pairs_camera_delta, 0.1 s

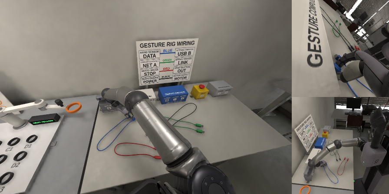R -111 124 659, 17 68 72, 81 32 -49, 21, tips 13 23 104, 20 56 105, 5 57 105, -8 34 55. Base. Camera 559, 0 -72 -69

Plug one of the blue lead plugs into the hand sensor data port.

position x=+0 y=+2 z=+2 rotation rx=+0.0 ry=-0.1 rz=+0.0 grip=-6 thumb thumb_x=+0 thumb_y=+5 thumb_z=-1 index index_x=+0 index_y=-4 index_z=-1 middle middle_x=+0 middle_y=-3 middle_z=-1
